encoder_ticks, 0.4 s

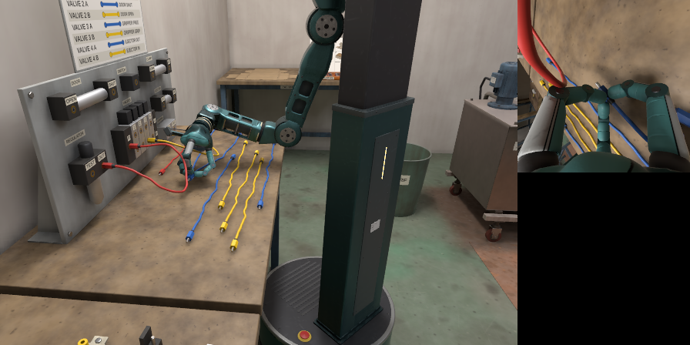R joints -48 12 97 79 -85 110, 193 427 843, -42 51 -75, 47 -58 -66, 8, tips 0 -4 134, 14 8 137, -15 9 137. Torso joints 610. Base. Camera -690 864 1290, 71 -56 -42, -62 -78 -2
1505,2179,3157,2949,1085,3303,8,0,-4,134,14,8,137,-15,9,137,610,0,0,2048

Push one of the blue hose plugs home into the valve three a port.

1508,2163,3170,2979,1053,3296,0,0,0,131,2,1,128,-3,2,128,610,0,0,2048
